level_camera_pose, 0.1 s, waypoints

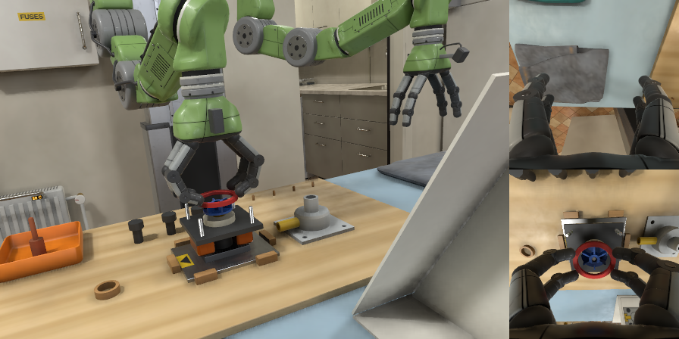R -73 176 535, 0 100 0, 91 0 41, 48, tips 18 -32 133, 18 32 132, -18 32 132, -18 -31 131. L 366 127 836, 0 100 0, -91 0 -41, 126, tips 18 74 147, 18 -74 147, -18 -74 147, -18 74 147. Base. Camera 280, -2 25 97, 100 9 0
R482544384500600500591500541048t500500500i500500500m500500500r500500500 L591532459500600500409500459126t500500500i500500500m500500500r500500500 B500500500

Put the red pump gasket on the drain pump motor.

R482545384500600500591500541033t500509497i500486495m500487496r500514495
